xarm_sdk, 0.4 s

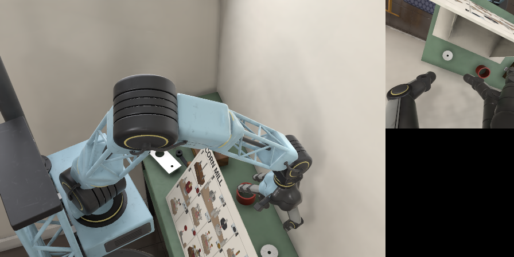R 497 -260 240, 1 0 -100, -14 99 0, 64, tips 0 -45 176, 30 124 157, 0 43 178, -30 124 157. Camera -52 -772 1482, 30 56 -77, 88 -48 -1
arm.set_servo_cartesian([497.2, -260.0, 239.8, -180.0, 0.6, -171.9])
arm.set_gripper_position(358)
arm.move_thumb(0.0, -44.7, 175.6)
arm.move_index(30.3, 124.4, 157.1)
arm.move_middle(0.0, 42.7, 177.7)
arm.move_ring(-30.3, 124.5, 156.9)

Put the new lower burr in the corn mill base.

arm.set_servo_cartesian([496.7, -269.8, 195.3, -179.9, 0.5, -178.9])
arm.set_gripper_position(361)
arm.move_thumb(0.0, -44.2, 175.6)
arm.move_index(30.3, 124.1, 156.8)
arm.move_middle(0.0, 42.3, 177.9)
